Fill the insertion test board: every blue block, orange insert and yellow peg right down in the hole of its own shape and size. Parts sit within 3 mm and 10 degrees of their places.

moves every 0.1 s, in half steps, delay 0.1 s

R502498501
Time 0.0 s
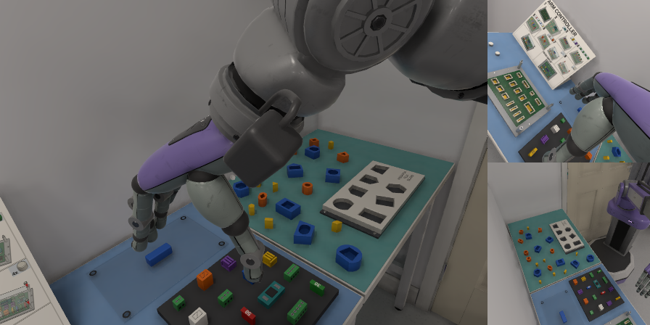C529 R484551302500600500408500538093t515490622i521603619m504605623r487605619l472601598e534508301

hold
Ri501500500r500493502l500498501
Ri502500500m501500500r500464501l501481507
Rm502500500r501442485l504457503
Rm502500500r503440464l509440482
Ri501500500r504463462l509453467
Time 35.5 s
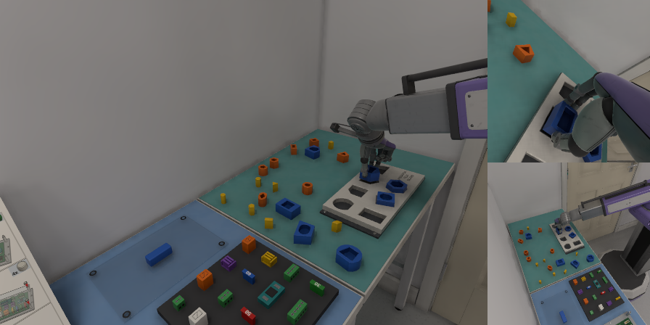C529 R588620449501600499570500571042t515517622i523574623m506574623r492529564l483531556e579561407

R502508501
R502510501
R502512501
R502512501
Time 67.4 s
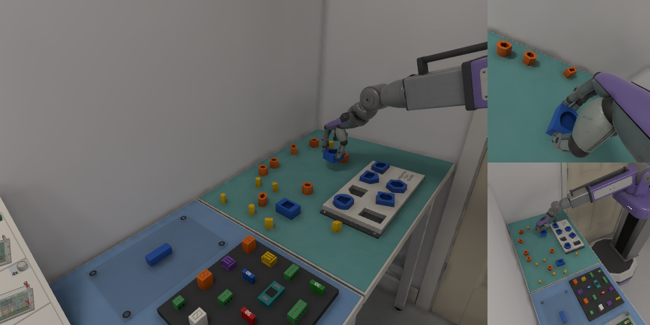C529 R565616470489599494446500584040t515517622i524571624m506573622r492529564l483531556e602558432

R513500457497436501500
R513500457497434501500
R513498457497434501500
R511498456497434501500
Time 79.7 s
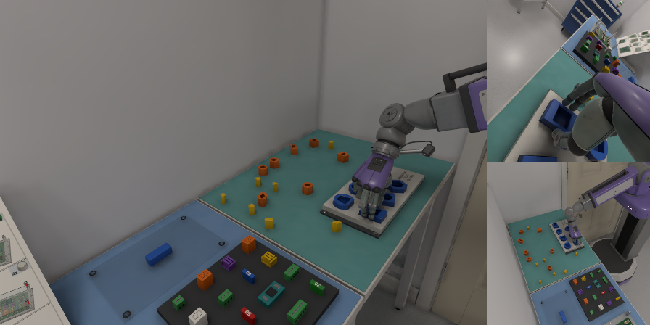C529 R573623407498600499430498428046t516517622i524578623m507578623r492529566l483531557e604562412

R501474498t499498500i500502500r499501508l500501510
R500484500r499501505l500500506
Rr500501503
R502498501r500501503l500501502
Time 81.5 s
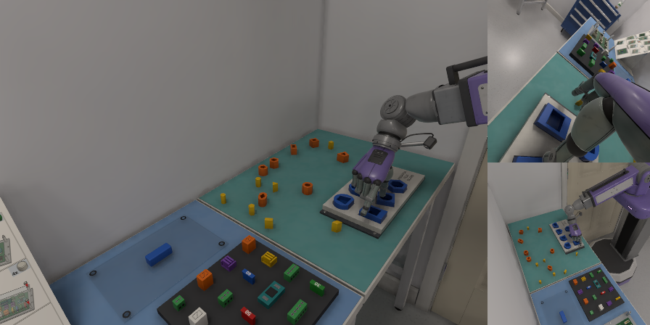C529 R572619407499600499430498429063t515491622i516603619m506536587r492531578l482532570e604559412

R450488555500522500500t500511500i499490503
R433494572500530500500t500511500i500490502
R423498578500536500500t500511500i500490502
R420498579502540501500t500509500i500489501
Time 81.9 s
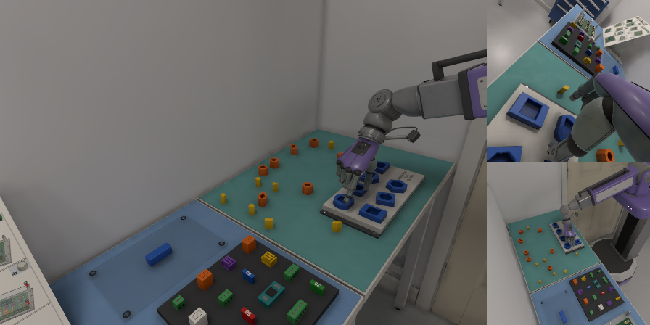C529 R563617417499600499421499439044t515505622i515591622m506536587r492531578l482532570e598558419

R420500579502542501500t500507500i500494501
R424500576502544501500t500505500i500496500
R423500578502546501500t500504500i500496500
R424500581502546501500t500498500i500493500m500500499r500500499
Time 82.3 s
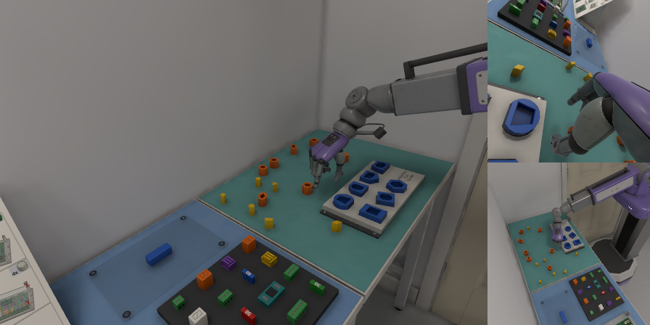C529 R547617433500600499407500463029t515515622i515582623m506536587r492531578l482532570e587559428

R424500585502546501500t500495500i500499500m500501500
R421500586502546501500t500499500i500499500m500500501
R418500584502544501500t500502500m500500501
R416500583502542501500t501510498i501490499m500499498r500500498l501500499
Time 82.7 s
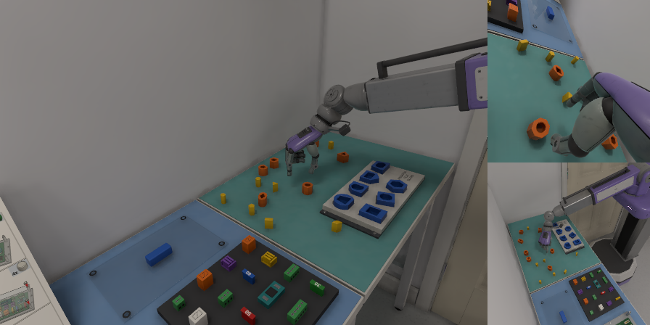C529 R532618450500600499400500494029t515513622i515578623m506537587r492531578l482532570e575560437

R419500582504540502500t500501500i499500500m500500499r499500500l500500501
R426502577504536502500t500501500i499500500
R433506572502532501500i499505500m500500501
R450512555502524501500
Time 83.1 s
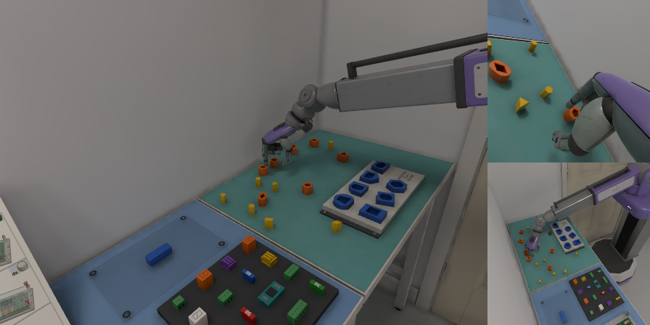C529 R514618468500600499403501523023t515517622i515575623m506536586r491531578l481532571e556561448

R469518536502518501500
R486516515502510501500
R496508504
hold
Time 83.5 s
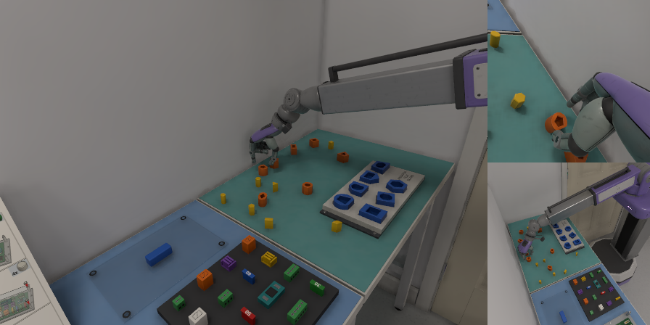C529 R508622475500600499406501534024t515518622i515577623m507536587r491531578l481532571e552564451

hold
hold
R505510498t500501500i501499500
R509520500502498501500t500507499i501493500m500500499r500500498l501500499
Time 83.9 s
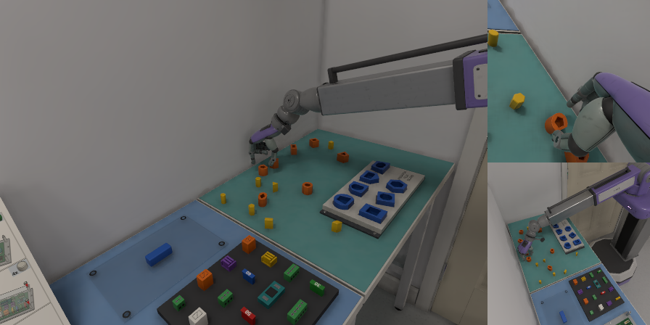C529 R508622475500600500406500534024t515518622i515577623m507536587r491531578l481532571e552565450

R508524502t500502500i500498500m499500500r500500499l501501500
R504518502t500503500i500497500
Rt501511498i501490499m500499497r500499497l501500498
R503502499t500501500i500499500m501500500r501500500l500500501
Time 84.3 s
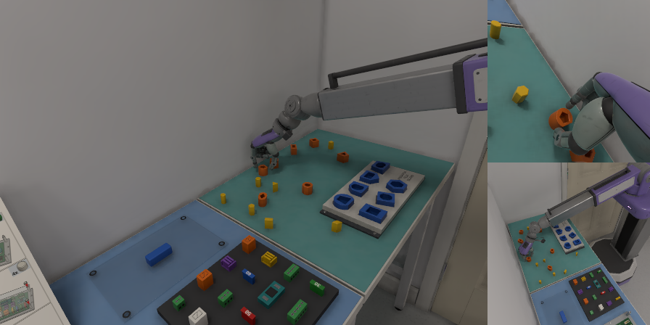C529 R509626475500600501406500533018t515521622i515574623m506536586r491531578l482532570e552568451

Rt499497500i499503500m500501501
Rt499495501i499505500m500501502r500501501
hold
Rt500503500i500498500l501500500
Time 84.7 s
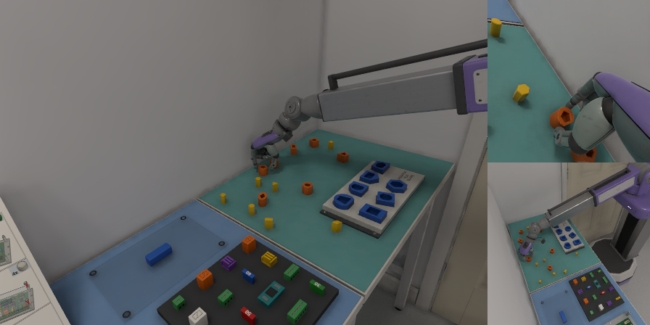C529 R509627475500600501406500533019t515521622i515574623m506537587r491532578l481532571e553569451

Rt500506500
Rt500506500i500497500
Rt500505500i500498500
Rt500504500i500498500
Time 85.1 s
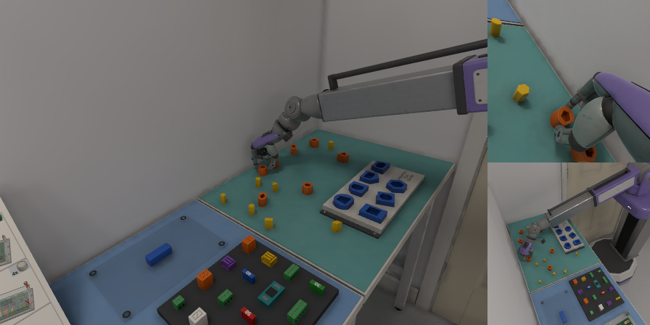C529 R509627475500600501406500533012t515527622i515571623m506537587r491532578l482532570e553569451

Rt500502499i500499500
Rt501509497i501491499m500499497r500499497l501500498
Rt501516495i502483497m500498496r500499496l501499496
R503492499t502518494i503481496m500498496r500499496l502499496
R503480499t502518494i503480496m500498496r500499496l502499496
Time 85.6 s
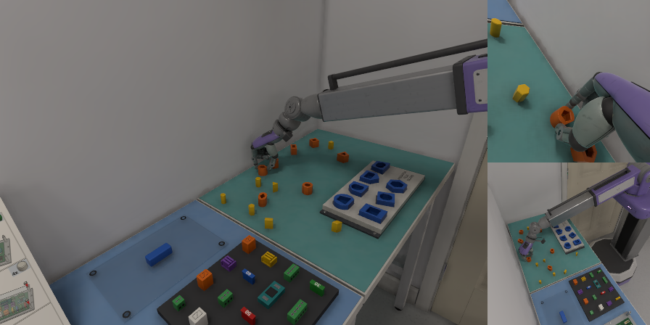C529 R509627475500600501406500533009t515529622i515570623m506535584r492531576l482531567e553569451

R503468499t502518494m500498496r500499496l502500496
R503460499m500499496r500499496l501499496
R503466499m500499496r500499496l501499496
R501480498t502519493m500499496r500499496l500500496
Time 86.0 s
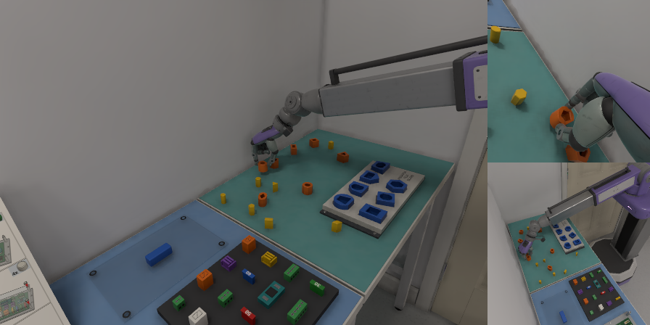C529 R509622475500600501406500533008t515529622i516569623m506533580r492530572l484531563e553565450

Rm500499496r500499496
Rm500499496r500499496
R503498499m500499496r500500496l500501498
R505494498
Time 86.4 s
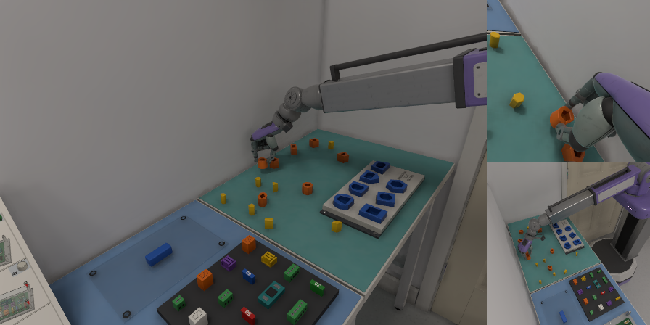C529 R509620474500600501406500533007t515529621i516570623m507532574r492528567l483531558e553563450

R511480496499498502500t503518494m500500497r500500497
R520466492
R541466476500496500500
R565476459500494500500
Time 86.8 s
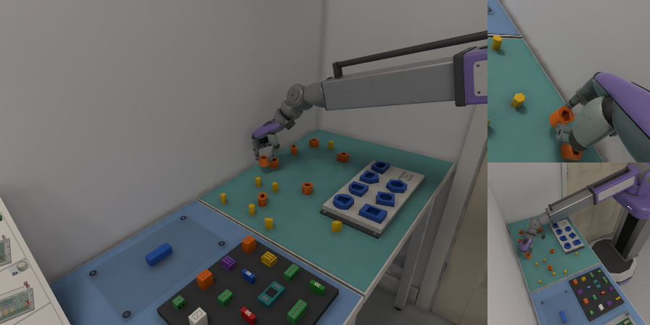C529 R511616473499600500405499532007t516529622i516570623m507532571r492529565l483531557e557559448

R582488447500490500500
R589496446499490502500
R594498446500490500500
R600498447500490500500
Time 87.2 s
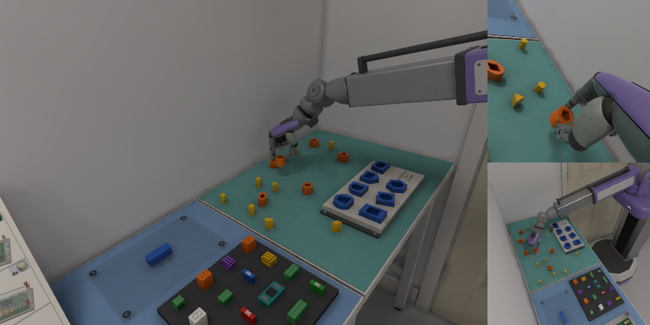C529 R527614463499600501404498526007t516529622i516570623m507532571r492529565l483531557e574557439

R599496445500488500500
R600496443499488502500
R596498443499488502500
R595500445500488500500
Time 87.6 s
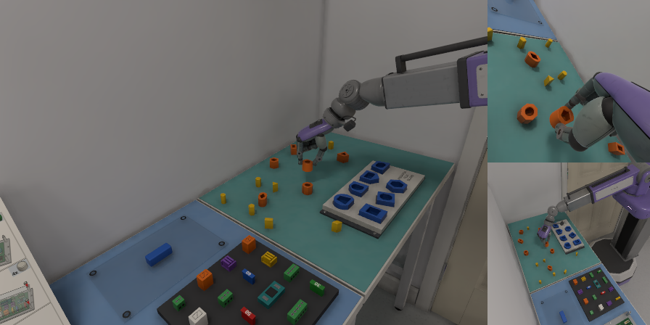C529 R546613452497600501402497519007t516529622i516570623m507532571r492529565l483531557e592556429

R595502445500488500500
R595502445500490500500
R587504447498492499500
R575506453498492499500
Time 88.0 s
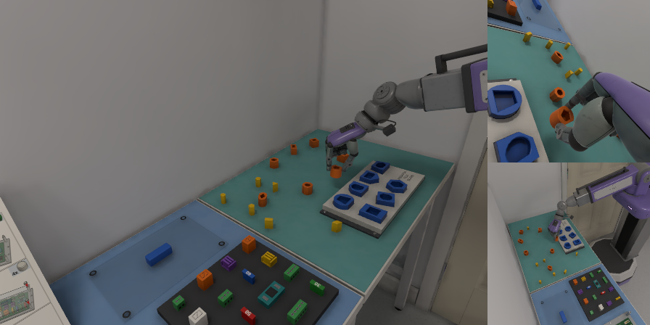C529 R563614443496600502401496512007t516529622i516570623m507532571r492529565l483531557e605556422

R549512469
R527518482
R512514495
hold
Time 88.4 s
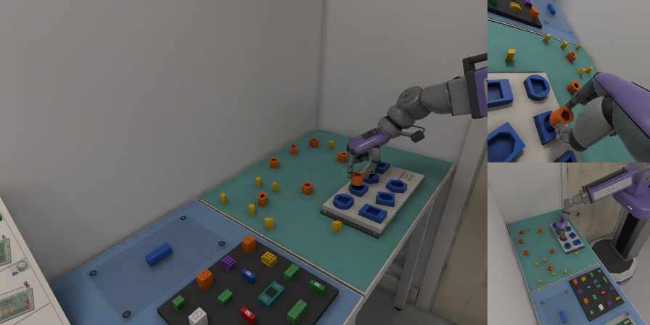C529 R574616435496600501400496509007t516529622i516570623m507532571r492529565l483531557e615558415

hold
R500500500
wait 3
R500500500
hold
hold
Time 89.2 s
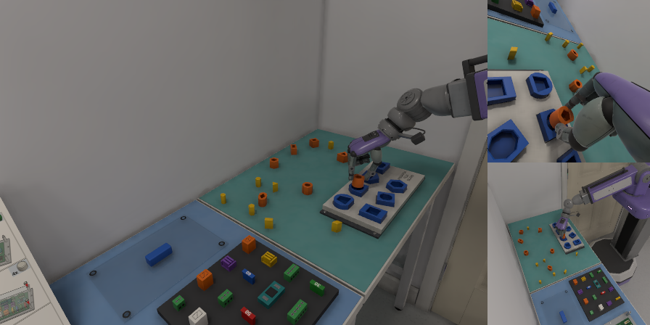C529 R574617435497600501400497509007t516529622i516570623m507532571r492529565l483531557e615558416

hold
R503500499502498501500
R503502499504496502500
R503506499
R502508501
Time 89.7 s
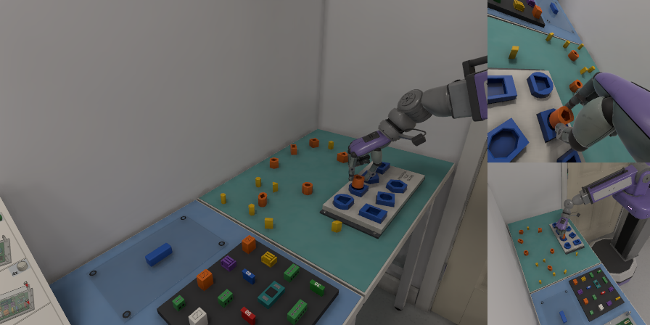C529 R574618435496600502400496507007t516529622i516570623m507532571r492529565l483531557e615559415

R502512501t503518494i501481495m500500499r500500498
R502512501
R503512499
R503512499
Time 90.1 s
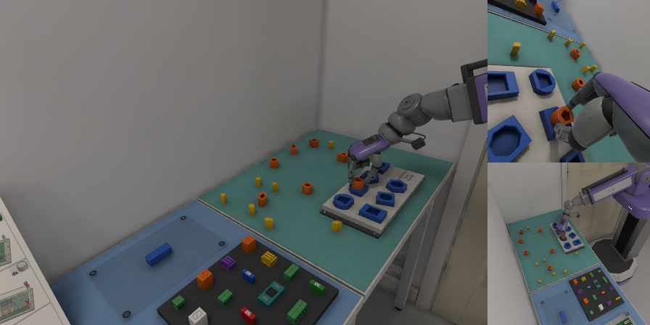C529 R574620435496600502400496507007t517529622i515569623m507532570r492528564l483531557e615561416

hold
hold
hold
R500502500t501514496i502486497
Rt500505499i500495500r500500499
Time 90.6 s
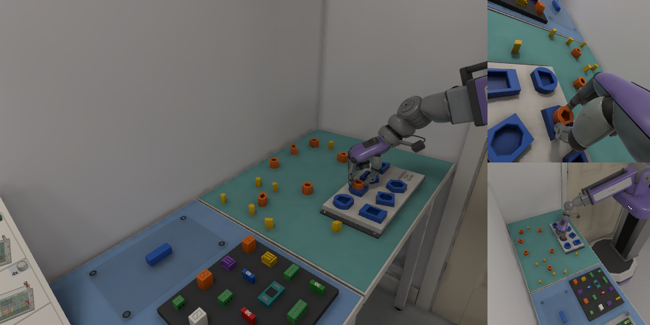C529 R574622435496600502400496507007t517528622i515570623m507532570r492528564l483531557e615562416

Rt500499500i500501500r500500501
Rr499500500
R500498500t500499500r500500499
R500494500t500498500i500500499r500500499
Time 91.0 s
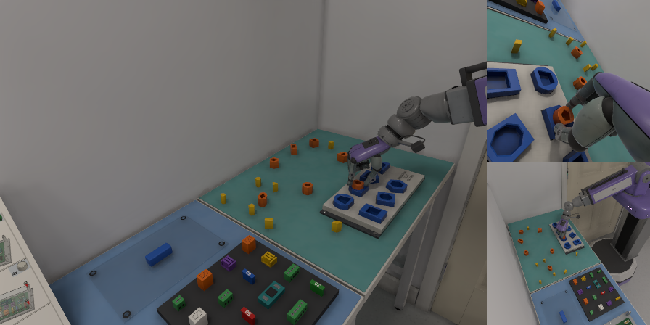C529 R574622435496600502400496507010t517527622i515572623m507532570r492528565l483531557e615562416

R499478497t500497500i500502499
R493462496t499492500i500506499m500500504r500500503l500499504
R459464497500504500500m500502511r500499505l500500504
R419478497501506498500t499495500m500502508r499502509l500500509
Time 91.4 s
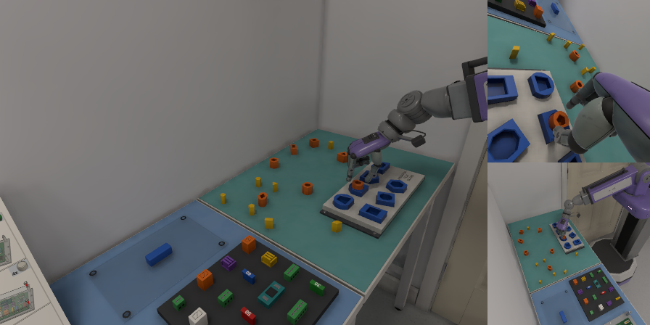C529 R571616435496600502400496508019t516520622i515577623m507532574r492528568l483531559e613557415

R390492496499508497500i501500500m500501505r499502507l500500505
R381496496498508499500i500498500m500501503l500500506
R379500496500508500500t499500500i500499500m500501503r500501503l500500504
R379500496500510500500m500501503r500501503
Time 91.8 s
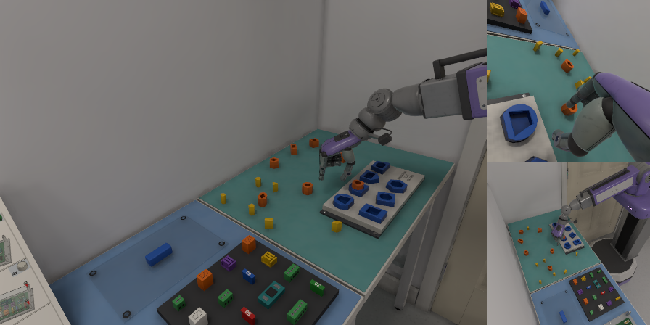C529 R551615434498600502401498513021t516519622i515576623m507534580r491530575l482531566e598557415

R379502496499510502500m500501503l500501502
R379502496497510501500m500501503r500501501l500501502
R382498495498510499500m499501503l500501502
R382494495500510500500m499501503l500501502
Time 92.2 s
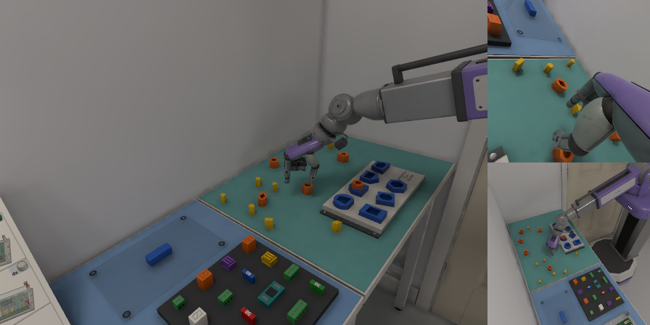C529 R527616433500600500402500519022t515519622i515577623m507535584r492531578l482531569e576558415

R393502496499508502500m500501503
R410514497499506502500m500501502
R443524498
R471528499500504500500
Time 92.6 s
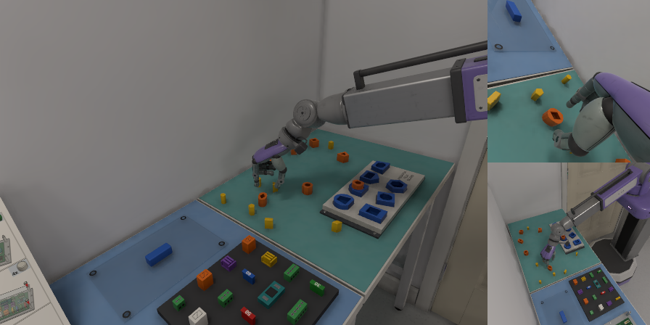C529 R506618432500600500403500524022t515519622i515577623m506536587r492532578l482532570e553560414

R493518501
R500506500
hold
hold
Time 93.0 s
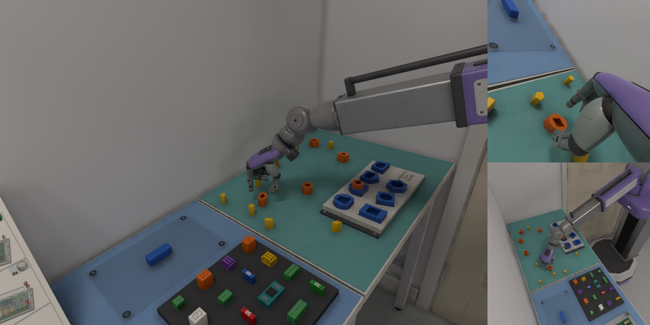C529 R505621432501600500403501526022t515519622i515577623m506536587r492532578l482532570e552563414

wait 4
R504496500
hold
hold
hold
R504514502501500503500t500503500i500494500
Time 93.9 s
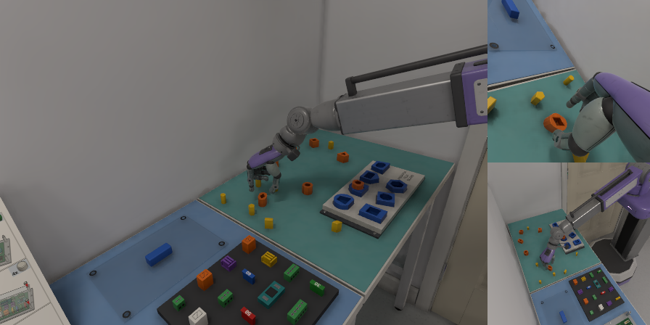C529 R505621432500600500403500526022t515519622i515577623m506536587r492532578l482532570e552562414

R504526502t500504500
R504530502t500504500
R502522501t500504500
R503514499
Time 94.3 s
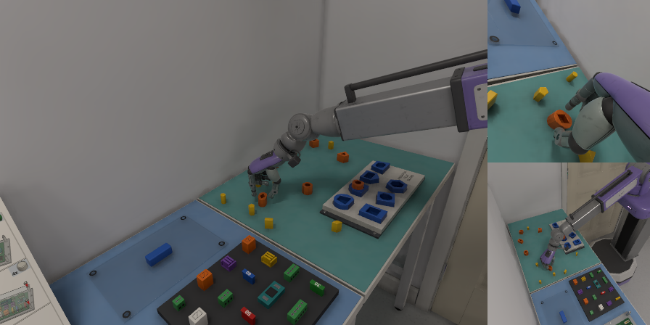C529 R505626433499600500403499526015t515523622i515571623m506536587r492532578l482532570e552567414

R503504499
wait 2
Rt500502500i501493499
Rt500504500i501492499
hold
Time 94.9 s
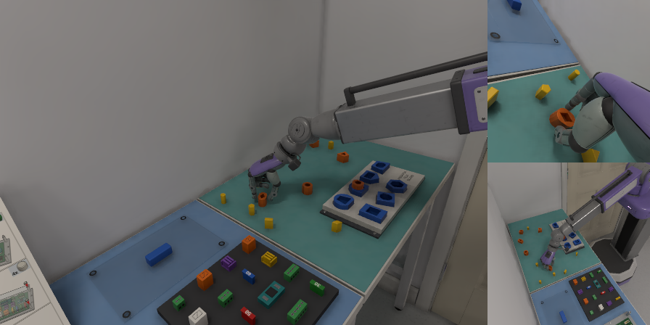C529 R505627433499600500403499526012t515525622i515569623m506536587r492532578l482532570e552568414

Rt500504500i500499500
Rt500503499i500501500
Rt501510497i501493499m500499497r500499497l501500498
Rt501516494i502484496m500498496r500499496l501499496
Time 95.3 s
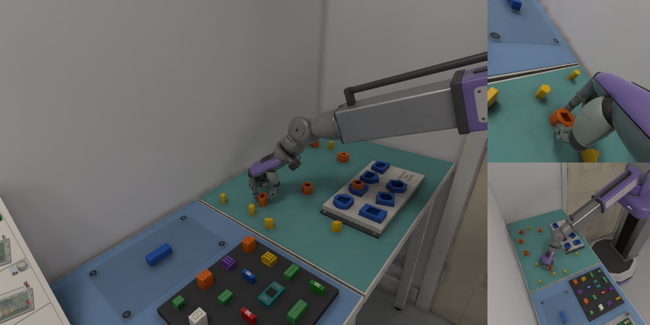C529 R505627433499600500403499526006t515529621i516565623m506536586r492532578l482532569e552568414

Rt501516494i502482495m500498496r500499496l502499496
R502492501t502517494i503480494m500498496r500499496l502499496
R504482502t502518494i503481495m501498496r500499496l501500496
R504472502i503482495m501499496r500499496l501499496
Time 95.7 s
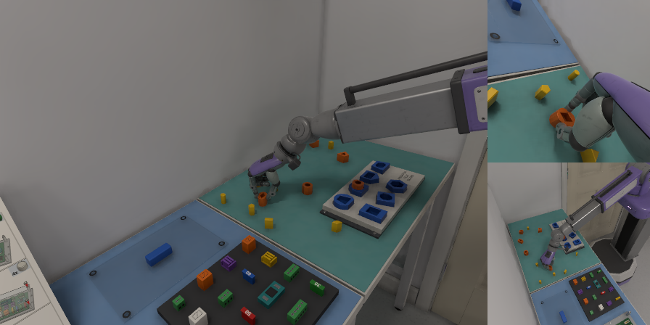C529 R505626433499600500403499526003t515530621i516563622m506533581r492530573l483531564e553567414

R502464501m500499496r500499496l501499496
R502470501m500499496r500499496l501500497
R502482501m500499496r500499496l500500498
Rm500499496r500499496l500501498
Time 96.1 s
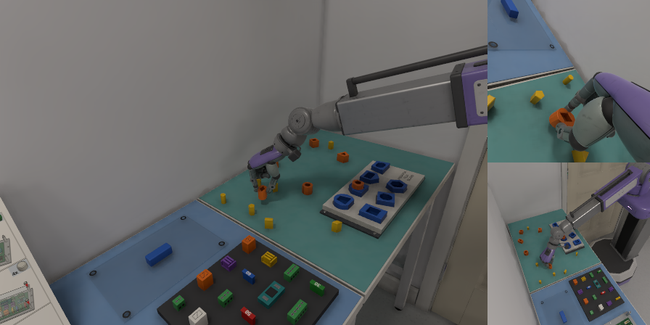C529 R505621433499600500403499526003t515530621i516563622m507532576r492529569l484530559e553563414

Rm500499496r500500496
hold
R503494499m500500497r500500497l500500499
R510480503500502500500
R521464506500504500500
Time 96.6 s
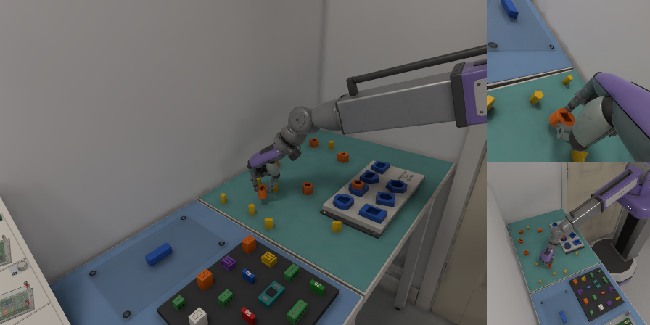C529 R505620433499600500403499526002t515530621i516563622m507531572r492529566l483531557e553562414

R549464513500506500500
R577474521500510500500
R596486528499514502500
R602494533499514502500
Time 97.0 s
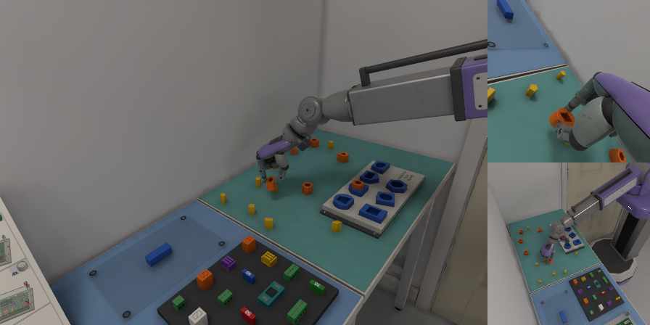C529 R516614436499600500405499531002t515530621i516563622m507532571r492528565l483531556e565557415

R606498538502516501500
R611498542502518501500
R612498540500518500500
R611498538500518500500
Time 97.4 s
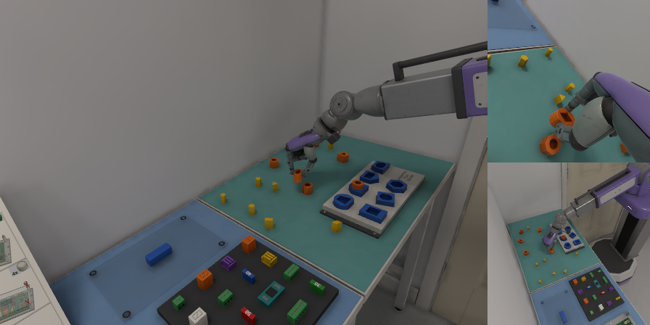C529 R537614444497600501409497542002t515530621i516563622m507532571r492528565l483531556e584556418

R609498537501518498500
R607496536503518499500
R608498534503518499500
R610498530501520498500
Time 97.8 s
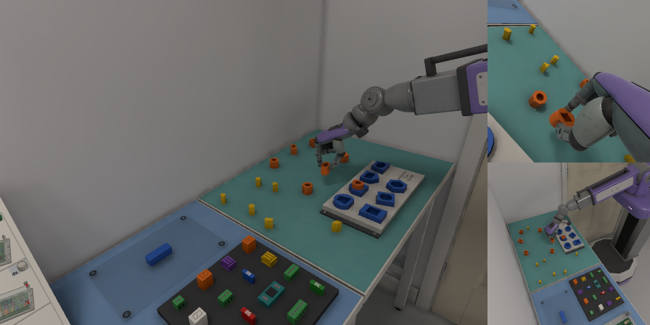C529 R556614450497600501414497551002t515530621i516563622m507532571r492528565l483531556e598556419

R609500532501518498500
R610500535500518500500
R610500535502516501500
R608502534501516498500
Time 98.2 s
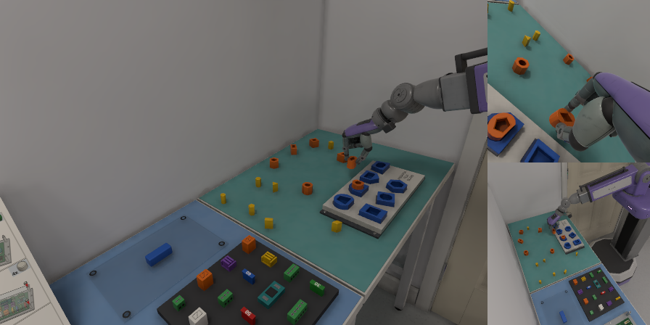C529 R578614457497600502421496562002t515530621i516563622m507532571r492528565l483531556e615556420

R600502532501514498500
R589506529501510498500
R562512520501506498500
R533520510501504498500
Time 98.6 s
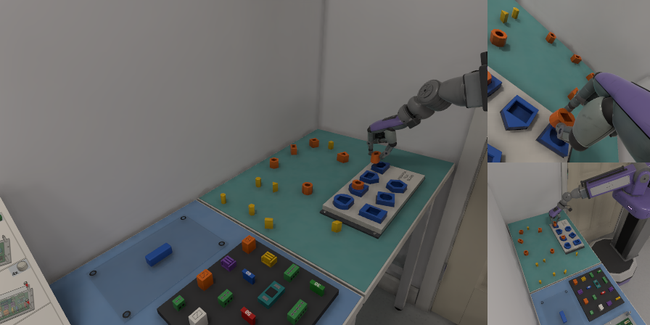C529 R598614463497600503427496569002t515530621i516563622m507532571r492528565l483531556e630556423

R512514504
hold
hold
R500500500
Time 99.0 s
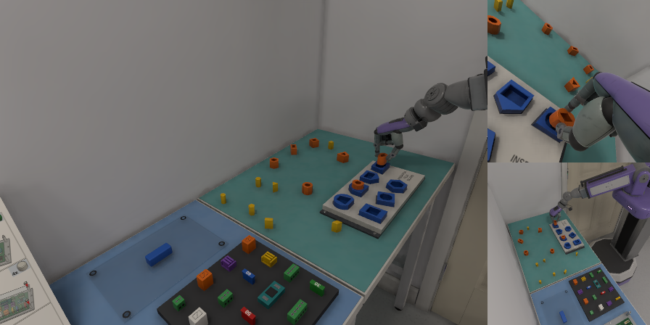C529 R602617464497600503429496570002t515530621i516563622m507532571r492528565l483531556e633558423

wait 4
R501500498
hold
hold
R500498500
hold
R498500499
R496500498500502500500
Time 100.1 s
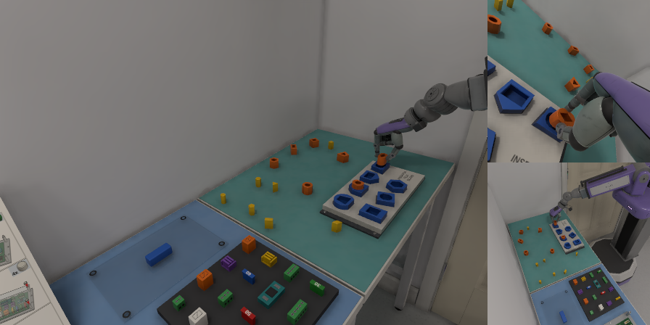C529 R602617464497600503429496570002t515530621i516563622m507532571r492528565l483531556e633558423

R496502496
R497506496500502500500
R499510497
R500512500
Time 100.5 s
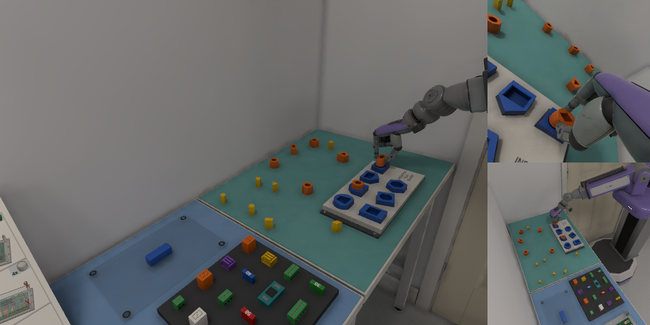C529 R601619464498600503430496571002t515530621i516563622m507532571r492528565l483531556e632559423

R500512500
R500514500
R500510500
R500506500
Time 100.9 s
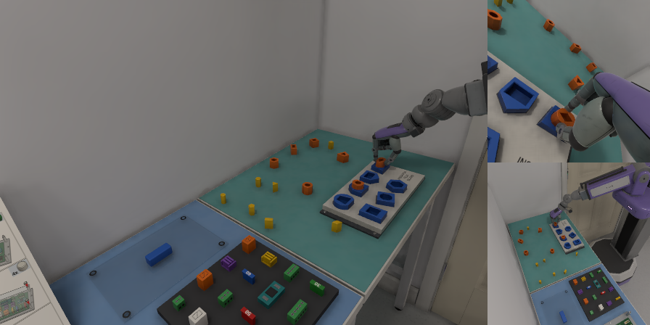C529 R601621464498600503430496571002t515530621i516563622m507532571r492528565l483531556e632562423

hold
hold
hold
Rt501509498i501491498
R499500497t500499500i500499500r500500501
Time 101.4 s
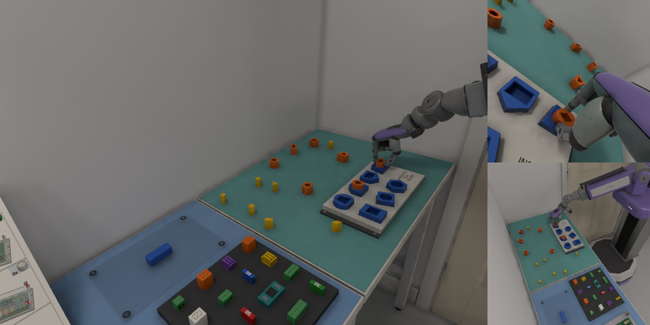C529 R601622464498600503430496571003t515530622i516563622m507532571r492528565l483531556e632562423

R498498499i500501500r500500501
Rr500500499
R500496500t500500499i500501500r500500499
R500492500t500499500i500501500
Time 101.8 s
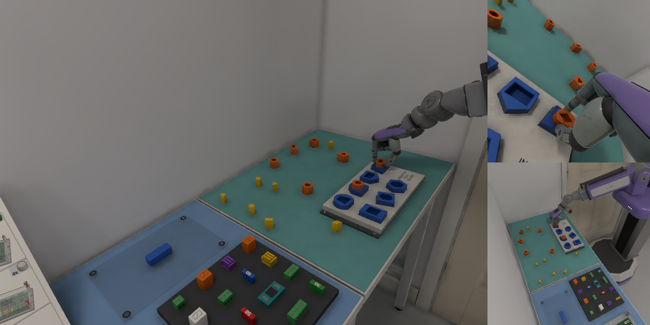C529 R601621464498600503430496571006t515528622i516565623m507532571r492528565l483531556e631562423

R500478500t500495500i500505500m500500501r500500501
R493466501500502500500t501492500i500510500m500500506r500500504l500500505
R469470509500504500500t500492500i499510500m500502510r499502509l500499507
R437482518500506500500l499501507
